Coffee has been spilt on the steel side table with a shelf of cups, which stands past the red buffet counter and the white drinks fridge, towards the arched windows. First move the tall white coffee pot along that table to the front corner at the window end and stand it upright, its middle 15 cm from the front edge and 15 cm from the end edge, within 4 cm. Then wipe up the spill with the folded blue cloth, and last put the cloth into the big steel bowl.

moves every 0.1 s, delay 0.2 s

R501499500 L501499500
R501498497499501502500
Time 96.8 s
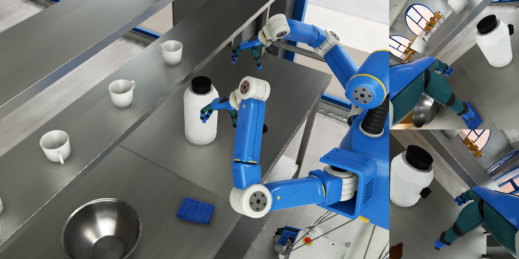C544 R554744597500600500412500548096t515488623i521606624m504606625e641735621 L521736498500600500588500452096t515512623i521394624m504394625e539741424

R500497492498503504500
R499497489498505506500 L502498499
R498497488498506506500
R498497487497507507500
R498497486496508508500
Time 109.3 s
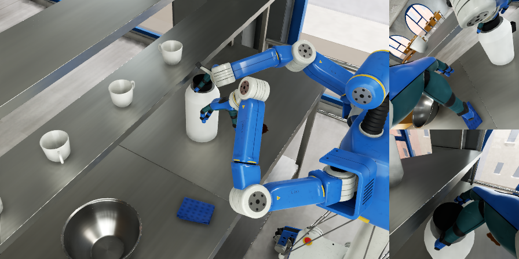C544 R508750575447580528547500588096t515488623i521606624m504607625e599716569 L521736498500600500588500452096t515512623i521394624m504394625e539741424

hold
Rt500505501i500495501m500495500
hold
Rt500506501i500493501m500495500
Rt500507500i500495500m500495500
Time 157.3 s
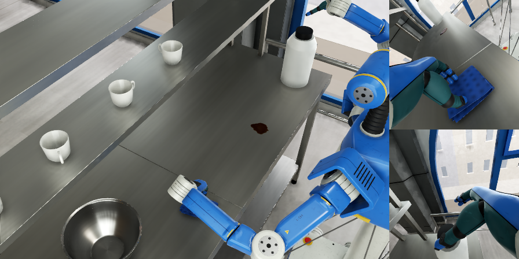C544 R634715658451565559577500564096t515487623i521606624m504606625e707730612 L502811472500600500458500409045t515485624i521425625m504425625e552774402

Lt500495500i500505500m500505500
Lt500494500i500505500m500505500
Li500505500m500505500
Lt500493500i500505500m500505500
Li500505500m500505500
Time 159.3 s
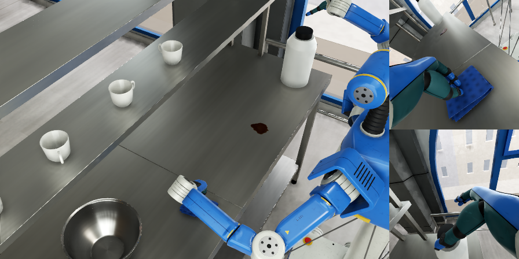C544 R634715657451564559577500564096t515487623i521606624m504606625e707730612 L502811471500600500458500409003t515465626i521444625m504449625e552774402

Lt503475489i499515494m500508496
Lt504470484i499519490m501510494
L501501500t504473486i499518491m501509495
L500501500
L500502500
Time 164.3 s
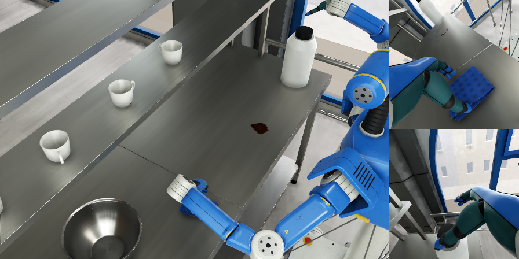C544 R634715657451565559577500564096t515487623i521606624m504606625e707730612 L502810472501600501458501409082t515502624i521405626m504405625e552774402

hold
L501500499
L501504499499500501500
L502507499
L502507499
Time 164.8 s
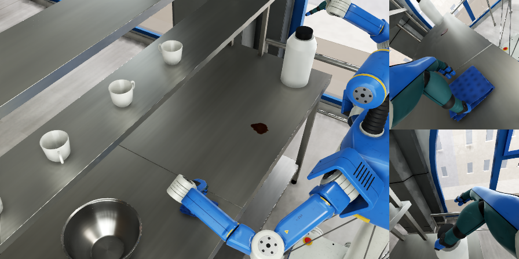C544 R634715657451565559577500564096t515487623i521606624m504606625e707730612 L502810472500600501458501409082t515502624i521405626m504405625e552774402

L501507498
L501507498
L501507498
L501506499
L501504499m500500501
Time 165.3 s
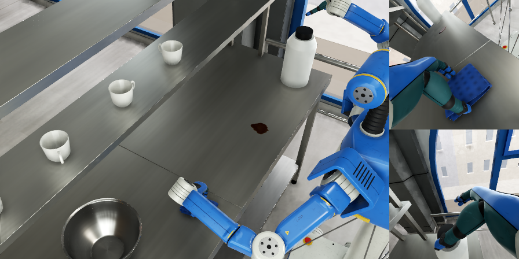C544 R634715657451564559577500564096t515487623i521606624m504606625e707730612 L502814471499600500458500409083t515503624i521404625m504405625e552775401

Lt501498500
L500504498i500501500
Lt501497501
Lt501497501i500502500m500501500
hold
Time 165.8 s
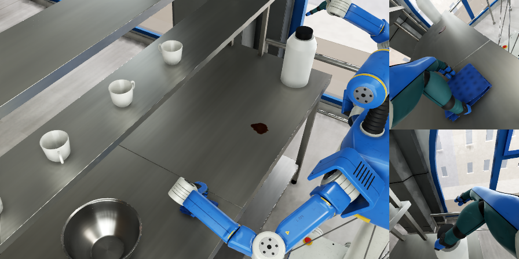C544 R634715658451565559577500564096t515487623i521606624m504606625e707730612 L502814471499600500458500409084t515503624i521404625m504404625e553776401

Lt501496501
hold
Lm500501500
hold
Lt501495500
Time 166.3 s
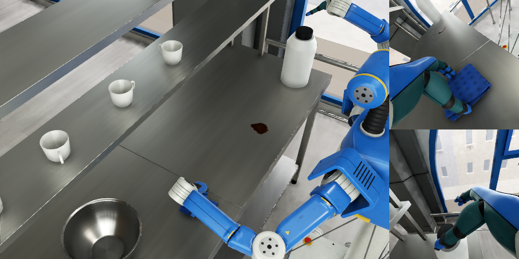C544 R634715658451565559577500564096t515487623i521606624m504606625e707730612 L502814471499600500458500409084t515503624i521404625m504404625e552776401

Lm500502500
Li501503501
Lt501491501i500507501m500503500
Lt501492502
Li500506501
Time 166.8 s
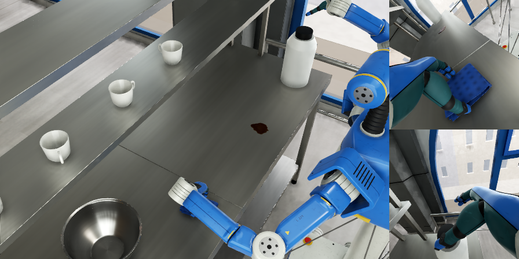C544 R634715658451565559577500564096t515487623i521606624m504606625e707730612 L502814471499600500458500409083t515503624i521404625m504404625e552776401

hold
hold
hold
hold
hold
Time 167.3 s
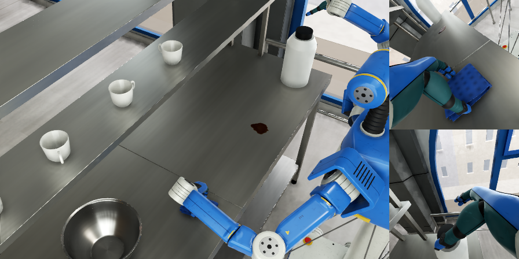C544 R634715658451565559577500564096t515487623i521606624m504606625e707730612 L502814471499600500458500409083t515503625i521405625m504405625e552776401

L500503498
hold
L500504498
hold
hold
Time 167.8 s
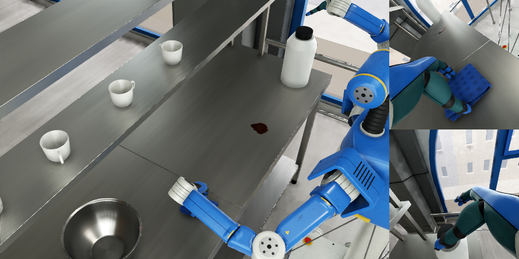C544 R634715658451565559577500564096t515487623i521606624m504606625e707730612 L502814471499600500458499409082t515502625i521405625m504405625e552775401

hold
hold
hold
L502504500500501499500
L504503504
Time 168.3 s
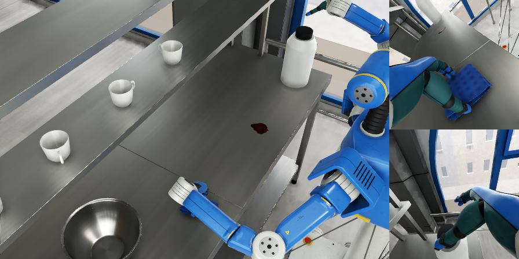C544 R634715658451565559577500564096t515487623i521606624m504606625e707730612 L502814471499600500458499409083t515502625i521405625m504405625e552775401

L507503508
L509503511
L510502514501501500500t501489501i500502500
L511500516t501493501i500501500
L512500517501501499500i500501500
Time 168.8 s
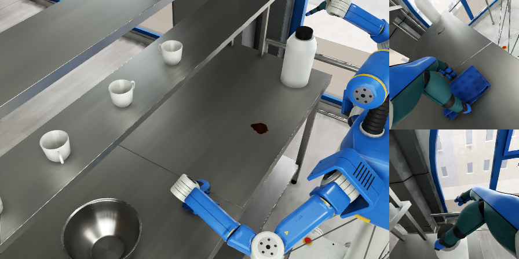C544 R634715657451565559577500564096t515487623i521606624m504606625e707730612 L505814474499600499457499410078t515502625i521409626m504407625e552776402

L512501517t500495500i500502500m500501500
L512501518
L513500518
L513500518500501500500t500495500i500503500m500502500
L513500518t500495500i500504500m500503500
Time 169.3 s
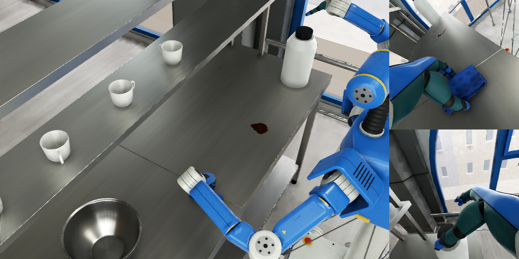C544 R634715657451565559577500564096t515487623i521606624m504606625e707730612 L511815484500600500456500410071t515496625i521411626m504407625e551778404

L513501519t500494500i500505500m500504500
L513501519t501493500i500505500m500505500
L513501517501501500500t501492500i500506500m500505500
L512501517t500491499i500507499m500505500
L511502516t500489499i500509499m500507500
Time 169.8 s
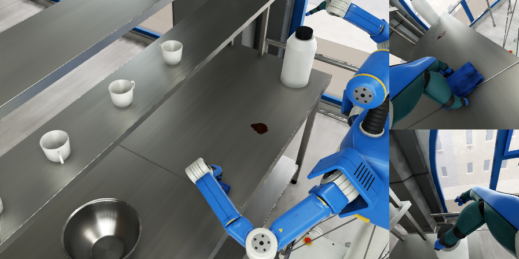C544 R634715658451565559577500564096t515487623i521606624m504606625e707730612 L518816494500600499455499411058t515488625i521417626m504413625e550781408

L511502515t500488498i500510499m500508499
L511502514500501500500t501486498i500510499m500508500
L510502513
L508502511t501493499m500505500
L507502509t500498500i500502500m500503500
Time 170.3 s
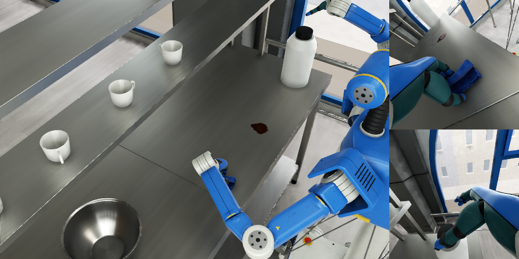C544 R634715657451564559577500564096t515487623i521606624m504606625e707730612 L523817502500600500454500411035t515476624i521429625m504424625e548783412

L505502506t500499500
L503502503t500499500i500501500
Lt500499500i500499500
Lt500499500i500499501
Lt501500500
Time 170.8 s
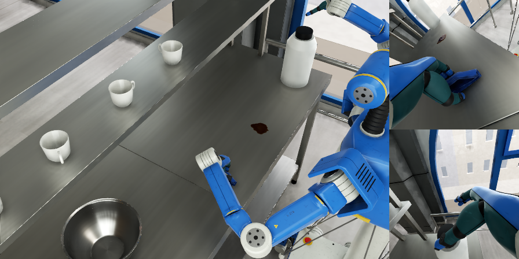C544 R634715657451564559577500564096t515487623i521606624m504606625e707730612 L526817506500600499454499411032t515477624i521431624m504428625e547784415

L500499499500500500500t501493499i500504500m500502500
L500498499t502482496i499510498m500506499
Lt502475492i499515495m500508498
Lt502476493i499516495m500508498
Lt502475492i500519494m500510497
